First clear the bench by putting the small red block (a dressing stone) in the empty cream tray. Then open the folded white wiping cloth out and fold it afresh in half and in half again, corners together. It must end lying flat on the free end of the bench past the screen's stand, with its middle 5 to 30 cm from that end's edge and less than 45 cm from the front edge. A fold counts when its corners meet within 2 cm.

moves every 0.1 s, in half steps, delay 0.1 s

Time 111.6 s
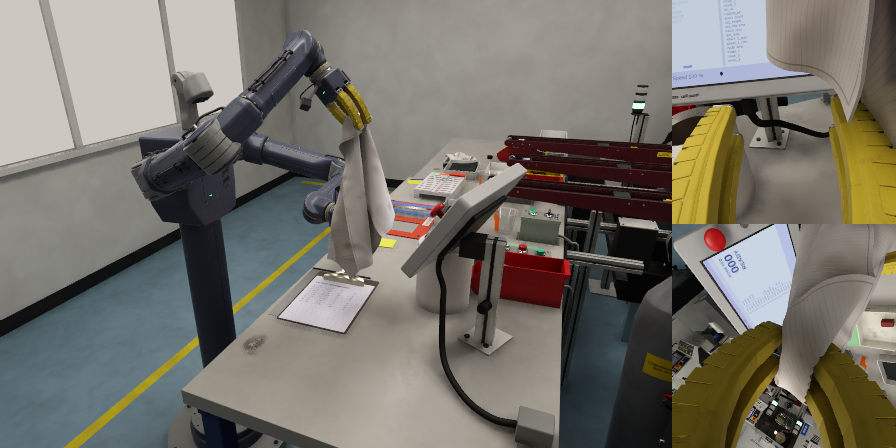C522 R516555547562577482467546582002e430556505 L528627551577504437436500423077e505622672

hold
hold
hold
hold
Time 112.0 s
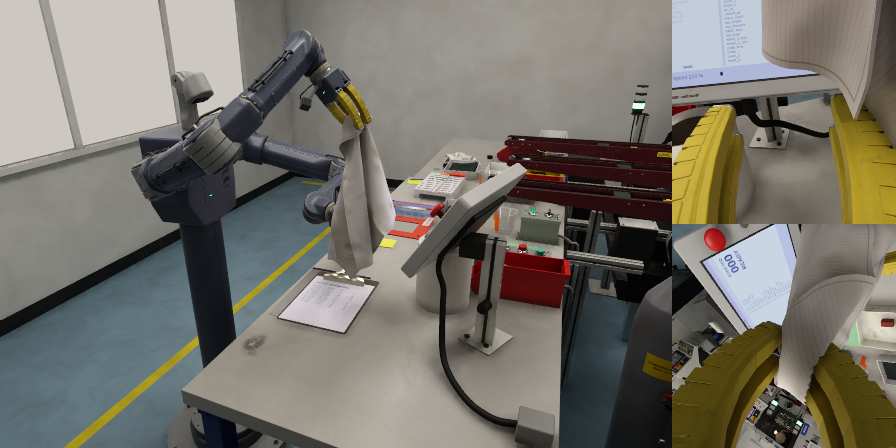C522 R516555547562577482467546582002e430556505 L528627551577504436436500423077e505621672

hold
hold
hold
hold
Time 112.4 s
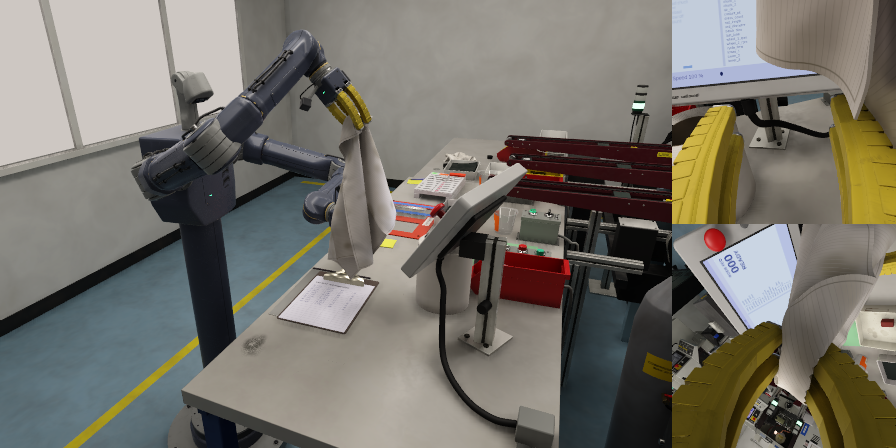C522 R516555547562577482467546582002e430556505 L528627551577504436436500423077e505621672

hold
hold
hold
hold
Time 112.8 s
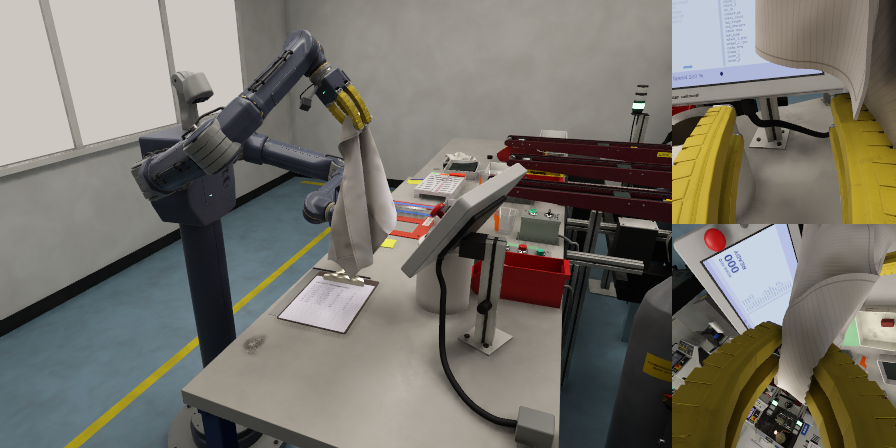C522 R516555547562577482467546582002e430556505 L528627551577504436436500423077e505621672

hold
hold
hold
hold
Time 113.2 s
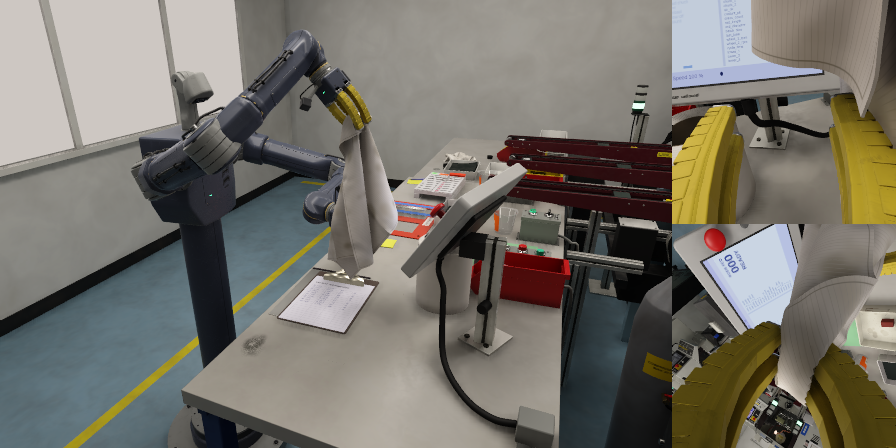C522 R516555547562577482467546582002e430556505 L528627551577504436436500423077e505621672

hold
hold
hold
hold
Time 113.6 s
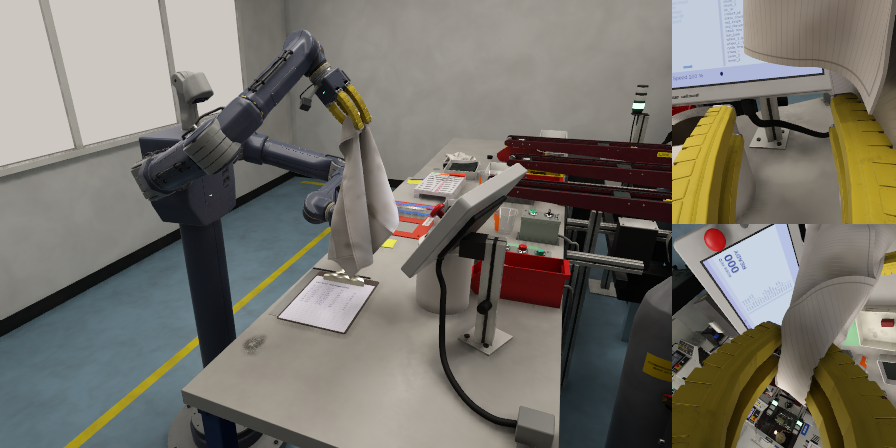C522 R516555547562577482467546582002e430556505 L528627551577504436436500423077e505621672

hold
hold
hold
hold
hold
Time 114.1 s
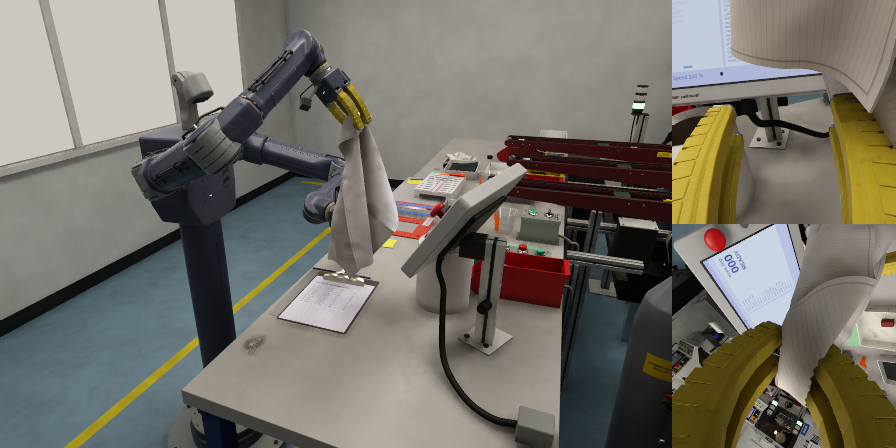C522 R516555547562577482467546582002e430556505 L528627551577504436436500423077e505621672

hold
hold
hold
hold
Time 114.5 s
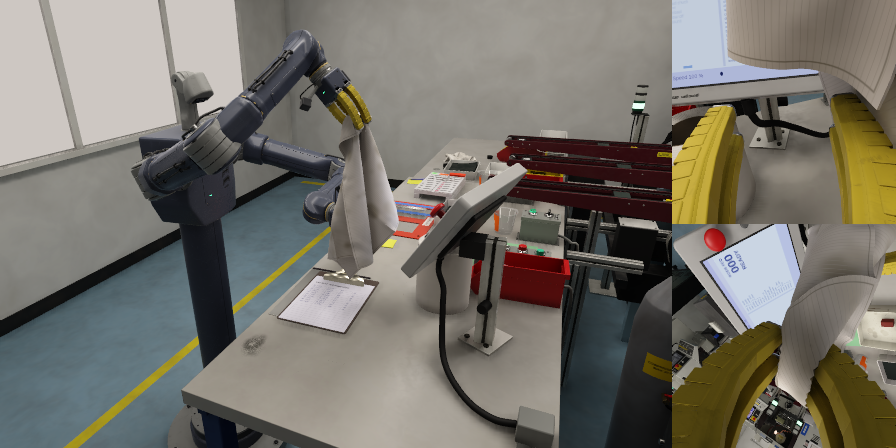C522 R516555547562577482467546582002e430556505 L528627551577504436436500423077e505621672

hold
hold
hold
hold
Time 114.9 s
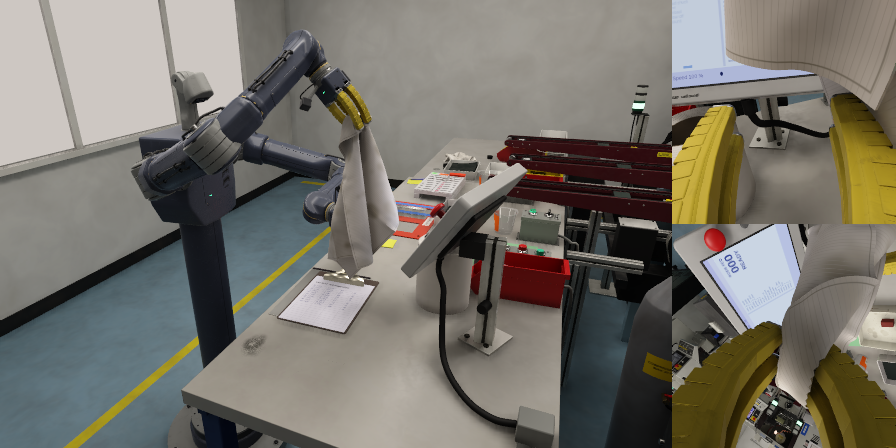C522 R516555547562577482467546582002e430556505 L528627551577504436436500423077e505621672

hold
hold
hold
hold
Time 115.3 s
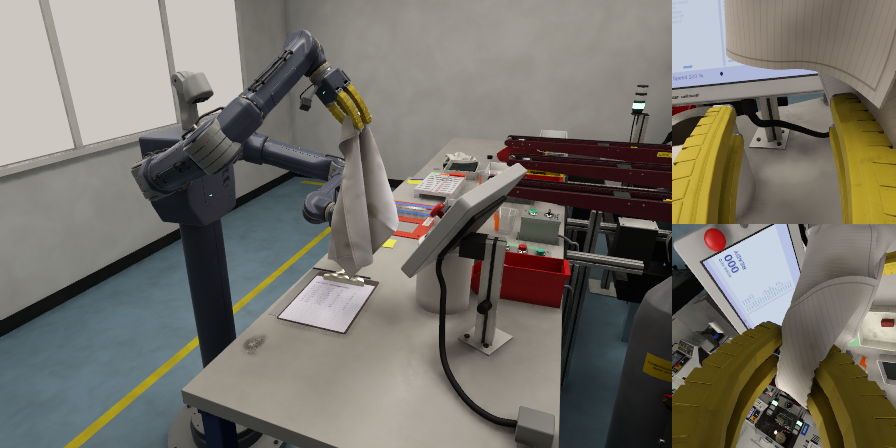C522 R516555547562577482467546582002e430556505 L528627551577504436436500423077e505621672

hold
hold
hold
hold
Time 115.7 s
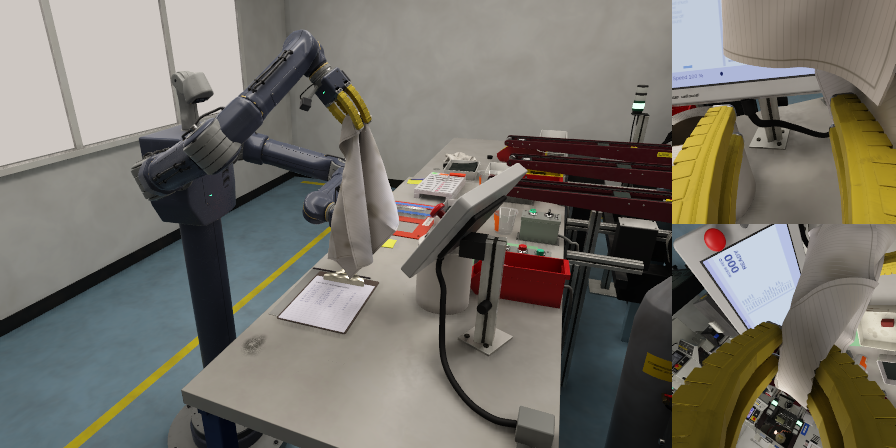C522 R516555547562577482467546582002e430556505 L528627551577504436436500423077e505621672

hold
hold
hold
hold
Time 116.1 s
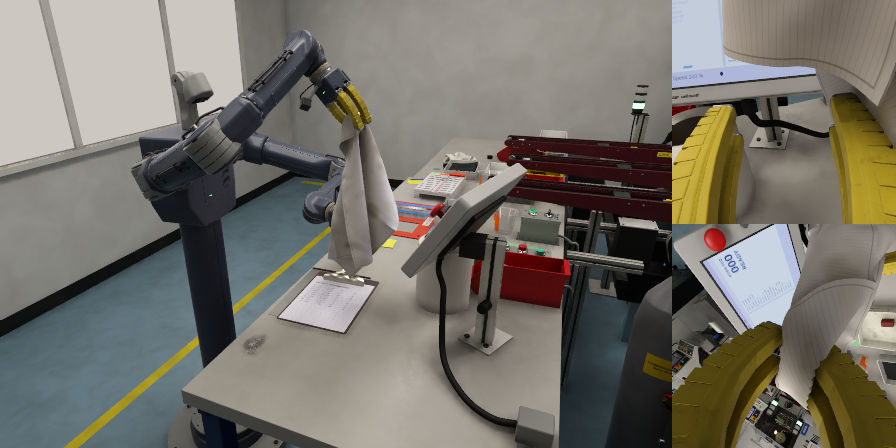C522 R516555547562577482467546582002e430556505 L528627551577504436436500423077e505621672

hold
hold
hold
hold
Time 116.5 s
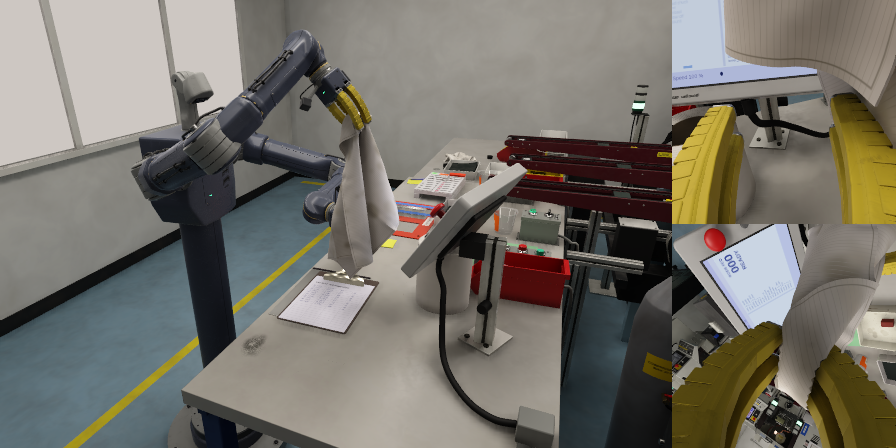C522 R516555547562577482467546582002e430556505 L528627551577504436436500423077e505621672

hold
hold
hold
hold
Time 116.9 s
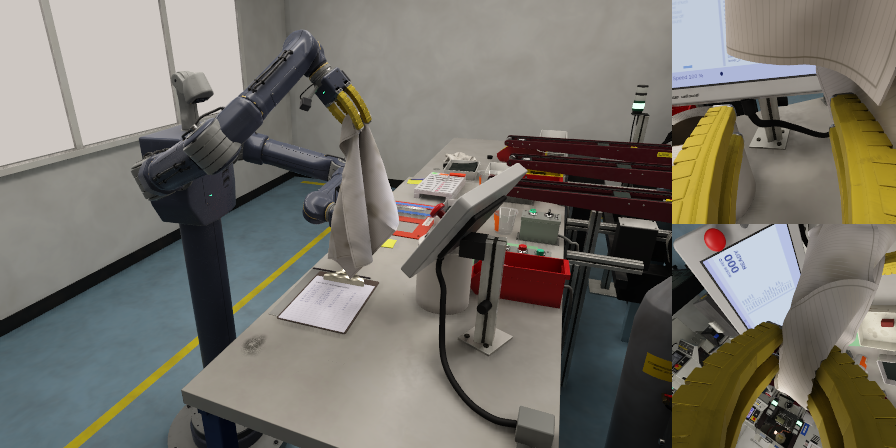C522 R516555547562577482467546582002e430556505 L528627551577504436436500423077e505621672

hold
hold
hold
hold
hold
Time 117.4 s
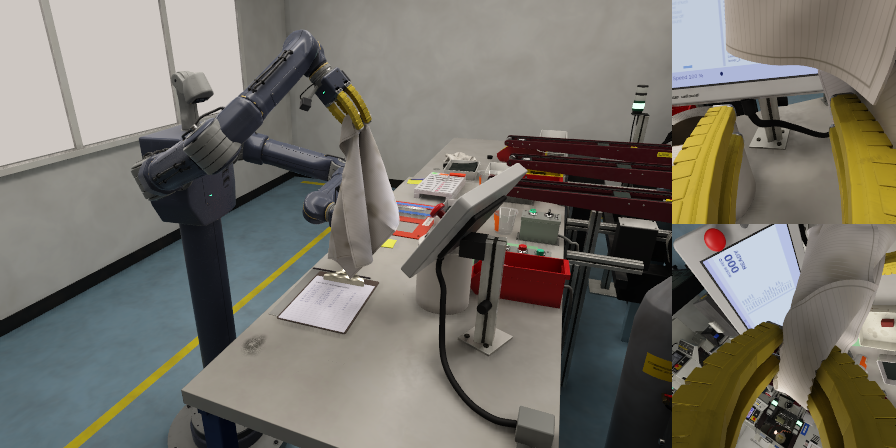C522 R516555547562577482467546582002e430556505 L528627551577504436436500423077e505621672

hold
hold
hold
hold
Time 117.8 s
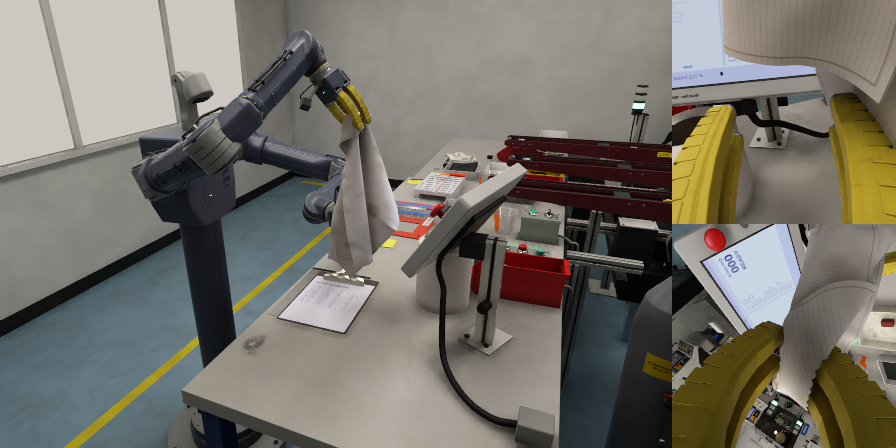C522 R516555547562577482467546582002e430556505 L528627551577504436436500423077e505621672

hold
hold
hold
hold
hold
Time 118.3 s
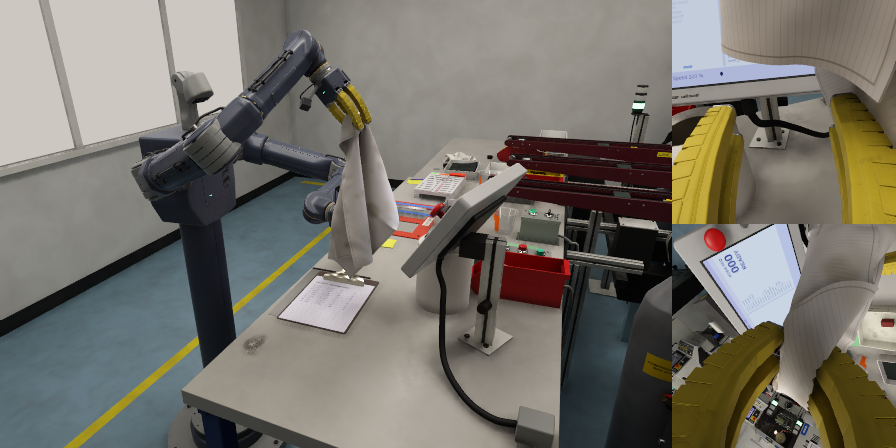C522 R516555547562577482467546582002e430556505 L528627551577504436436500423077e505621672

L497494503500484500500
L491488505500470500500
L488474503500468500500
L491458505498474499500e478514451
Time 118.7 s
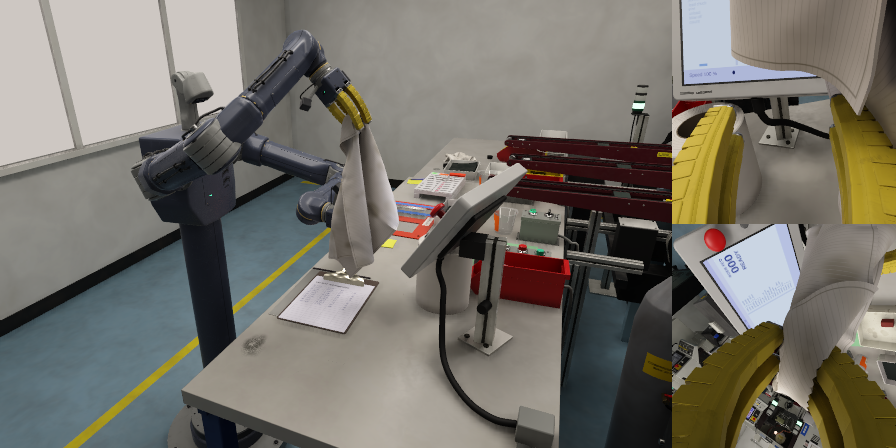C522 R516555547562577482467546582002e430556505 L527625551585504447447500415077e502626667

L496448505498484499500e491492467
L497448501e499480482
L500468500e501486494
hold
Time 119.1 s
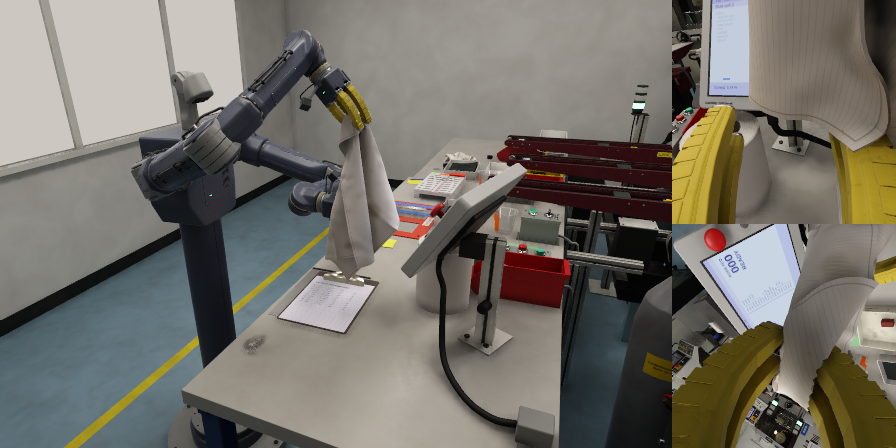C522 R516555547562577482467546582002e430556505 L527615552589503455455500410077e500625660

hold
L500500500
hold
hold
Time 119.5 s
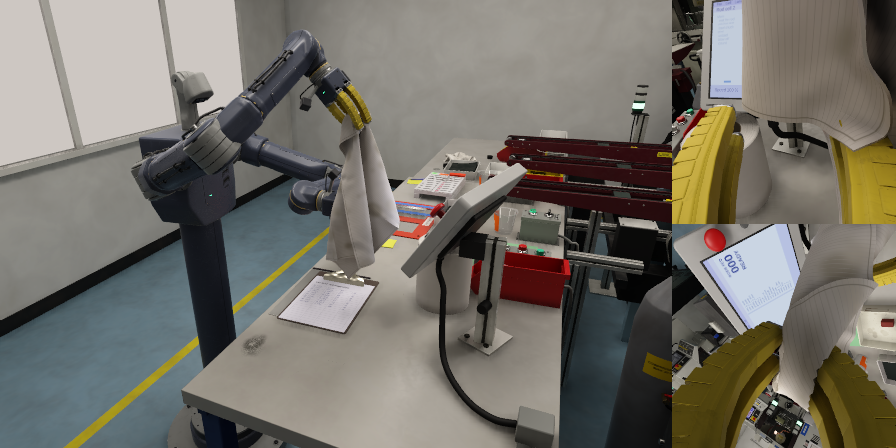C522 R516555547562577482467546582001e430556505 L527615552589503455455500410077e500625659

hold
hold
hold
hold
hold
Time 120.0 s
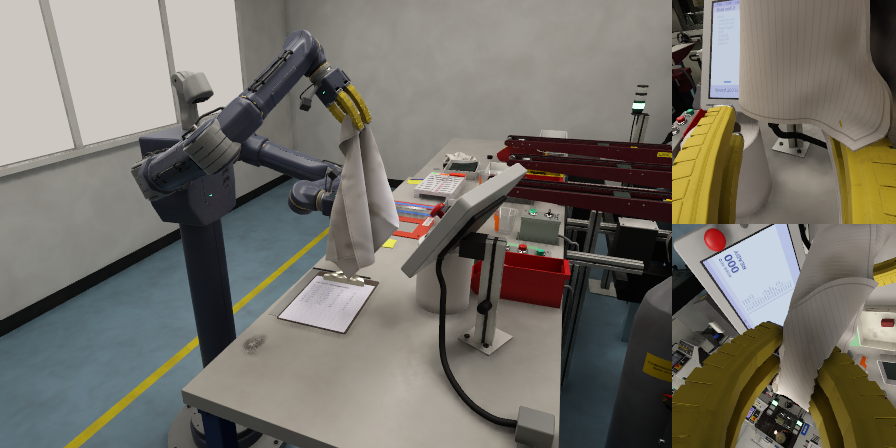C522 R516555547562577482467546582002e430556505 L527615552589503455455500410077e500625659

hold
hold
hold
hold
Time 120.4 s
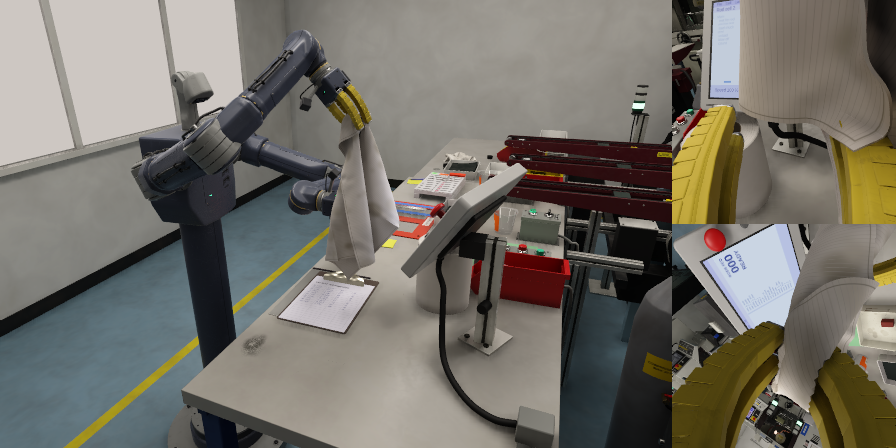C522 R516555547562577482467546582001e430556505 L527615552589503455455500410077e500625659

hold
hold
hold
hold
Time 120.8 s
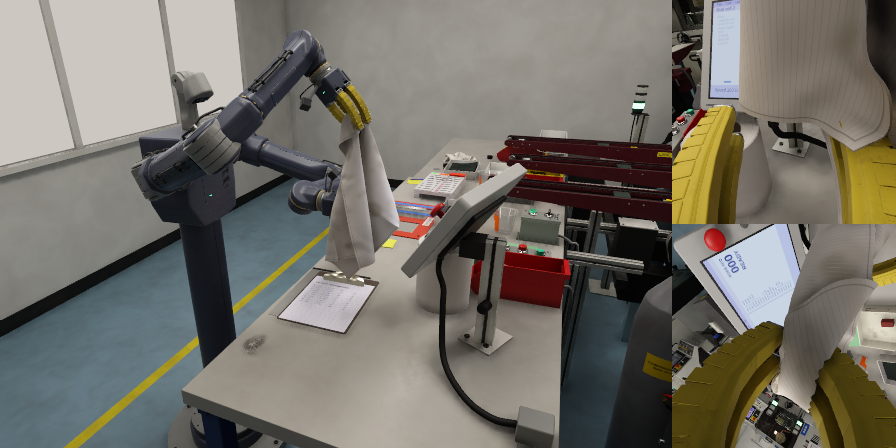C522 R516555547562577482467546582001e430556505 L527615552589503455455500410077e500625659

hold
hold
hold
hold
hold
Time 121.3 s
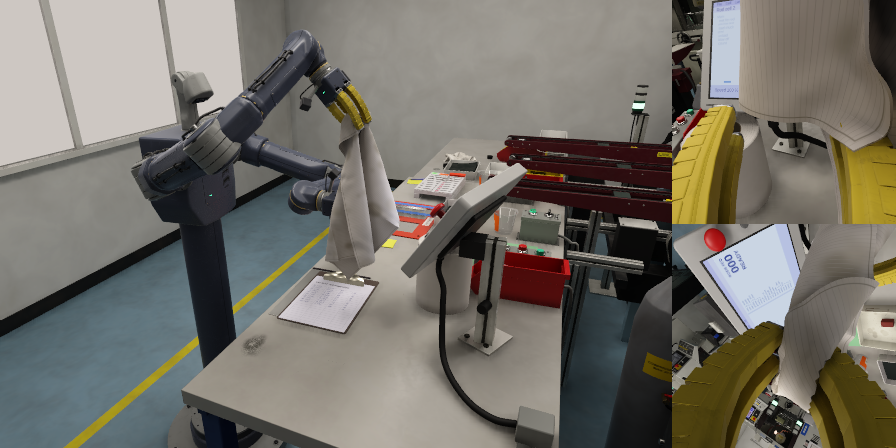C522 R516555547562577482467546582001e430556505 L527615552589503455455500410077e500625659

hold
hold
hold
hold
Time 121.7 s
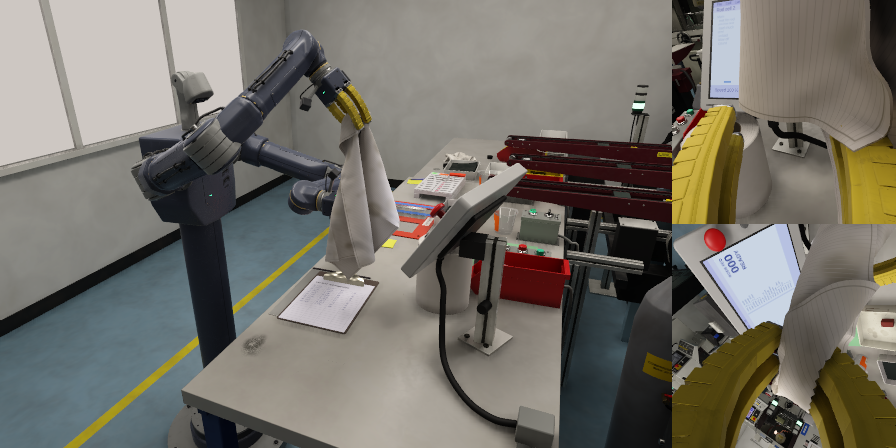C522 R516555547562577482467546582001e430556505 L527615552589503455455500410077e500625659

hold
hold
hold
hold
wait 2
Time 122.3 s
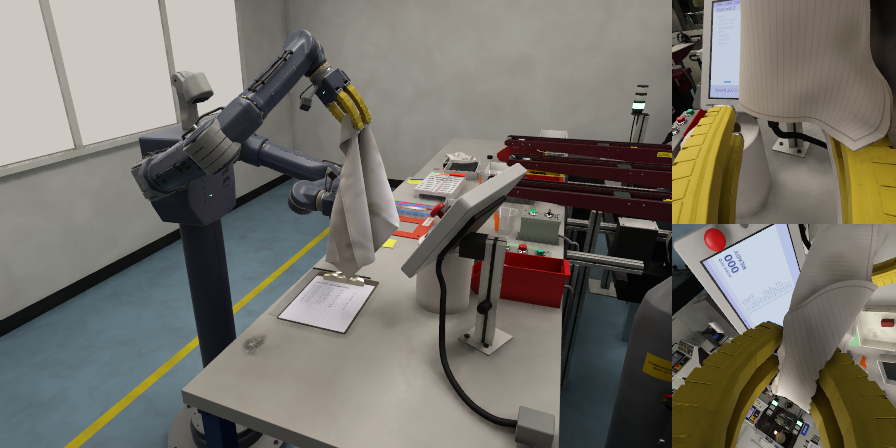C522 R516555547562577482467546582001e430556505 L527615552589503455455500410077e500625659

hold
hold
hold
L495494498500500500533
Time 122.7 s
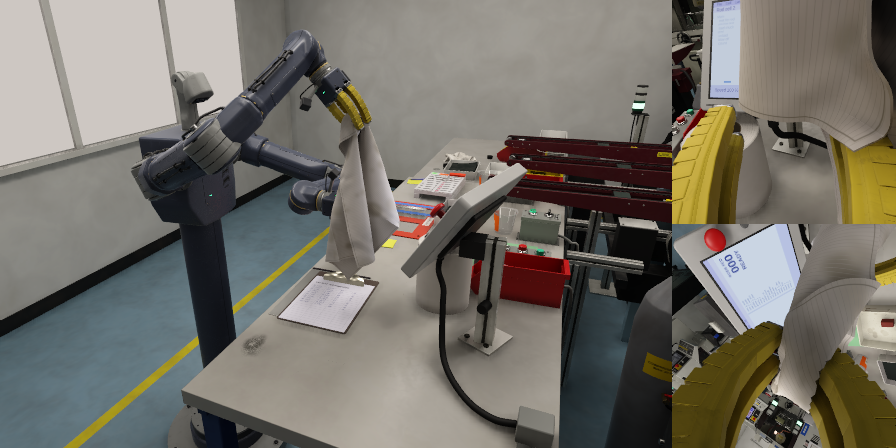C522 R516555547562577482467546582001e430556505 L527615552589503455455500410077e500625659

L489490495
L487486494
L488486497
L491488500
